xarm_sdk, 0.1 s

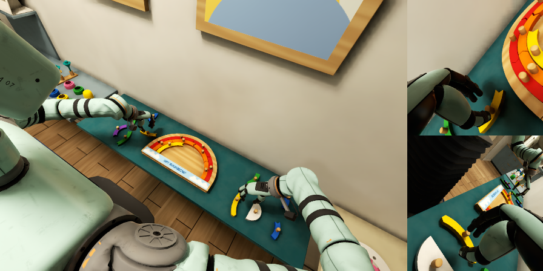R 407 -336 67, 0 0 -100, -17 98 0, 26, tips 13 20 104, 20 58 106, 5 59 105. L 461 183 52, 0 0 -100, -99 12 0, 25, tips 13 -20 104, 20 -59 105, 5 -58 105. Base. Camera 70 -300 707, 58 29 -76, 53 -85 8
right.set_servo_cartesian([407.0, -336.2, 66.6, -179.9, 0.2, -170.0])
right.set_gripper_position(274)
right.move_thumb(12.8, 19.9, 104.4)
right.move_index(20.4, 58.3, 105.6)
right.move_middle(5.4, 58.6, 105.4)
left.set_servo_cartesian([461.1, 183.2, 52.2, 179.9, -0.2, -96.8])
left.set_gripper_position(269)
left.move_thumb(12.5, -20.4, 104.4)
left.move_index(20.3, -58.5, 105.3)
left.move_middle(5.2, -58.4, 105.2)
base.move(0.0, 0.0, 0.0)

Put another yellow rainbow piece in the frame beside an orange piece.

right.set_gripper_position(270)
right.move_thumb(12.8, 19.6, 104.4)
right.move_index(20.4, 58.4, 105.6)
right.move_middle(5.4, 58.5, 105.4)
left.set_servo_cartesian([461.8, 183.6, 55.7, 179.9, -0.1, -103.3])
left.set_gripper_position(273)
left.move_thumb(12.5, -20.5, 104.4)
left.move_index(20.2, -58.6, 105.3)
left.move_middle(5.2, -58.7, 105.1)
base.move(0.0, 0.1, 0.0)
